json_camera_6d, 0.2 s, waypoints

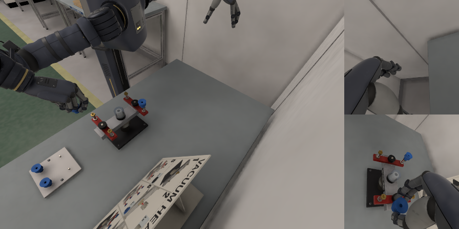R -310 -21 501, -3 62 78, 96 -20 20, 20, tips 15 28 124, 24 63 126, 6 62 125, -10 42 56, -22 42 51. L 201 -389 664, -3 62 79, -97 -20 12, 96, tips 15 12 123, 21 -106 124, 4 -106 125, -13 -107 122, -28 -104 102. Base. Camera 587, 3 -62 -78
{"right": {"position": [-0.310, -0.021, 0.501], "rotation": [-0.287, -0.753, 0.592, 0.957, -0.205, 0.203], "gripper": 0.020, "thumb": [0.015, 0.028, 0.124], "index": [0.024, 0.063, 0.126], "middle": [0.006, 0.062, 0.125], "ring": [-0.010, 0.042, 0.056], "little": [-0.022, 0.042, 0.051]}, "left": {"position": [0.201, -0.389, 0.664], "rotation": [-0.232, 0.760, -0.607, -0.972, -0.200, 0.121], "gripper": 0.096, "thumb": [0.015, 0.012, 0.123], "index": [0.021, -0.106, 0.124], "middle": [0.004, -0.106, 0.125], "ring": [-0.013, -0.107, 0.122], "little": [-0.028, -0.104, 0.102]}, "base": [0.000, 0.000, 0.000]}

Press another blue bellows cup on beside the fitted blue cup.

{"right": {"position": [-0.269, -0.058, 0.530], "rotation": [-0.377, -0.735, 0.563, 0.926, -0.278, 0.257], "gripper": 0.005, "thumb": [0.016, 0.048, 0.118], "index": [0.022, 0.052, 0.122], "middle": [0.006, 0.053, 0.121], "ring": [-0.010, 0.042, 0.056], "little": [-0.021, 0.042, 0.050]}, "left": {"position": [0.201, -0.389, 0.664], "rotation": [-0.231, 0.760, -0.608, -0.972, -0.200, 0.121], "gripper": 0.096, "thumb": [0.015, 0.012, 0.123], "index": [0.021, -0.106, 0.124], "middle": [0.004, -0.106, 0.125], "ring": [-0.013, -0.107, 0.122], "little": [-0.028, -0.104, 0.102]}, "base": [0.000, 0.000, -0.001]}
